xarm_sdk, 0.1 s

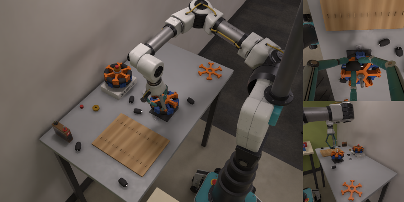R 431 8 931, -2 -24 -97, 83 -55 12, 30, tips 0 -21 199, 18 10 199, -19 11 200. Base. Camera 15 735 1931, 35 -55 -76, -84 -54 0
arm.set_servo_cartesian([431.1, 8.0, 931.0, 173.0, 11.7, 55.1])
arm.set_gripper_position(145)
arm.move_thumb(0.0, -21.4, 199.0)
arm.move_index(18.0, 10.3, 199.3)
arm.move_middle(-18.7, 11.1, 199.5)
base.move(0.0, 0.0, 0.0)

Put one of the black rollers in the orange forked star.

arm.set_servo_cartesian([454.0, -1.8, 916.2, 171.6, 13.6, 56.4])
arm.set_gripper_position(72)
arm.move_thumb(0.0, -17.4, 198.0)
arm.move_index(10.8, 8.0, 197.1)
arm.move_middle(-10.7, 6.1, 196.5)
